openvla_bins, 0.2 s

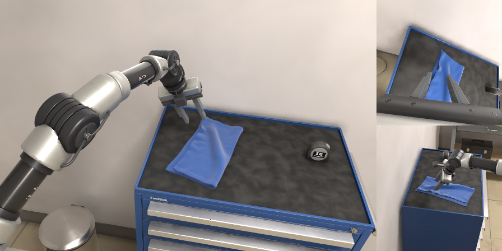R 22 -28 1153, 33 54 78, 94 -21 -26, 49. Camera 1721, 6 -80 -60

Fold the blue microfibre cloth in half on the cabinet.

120 145 106 113 108 132 108
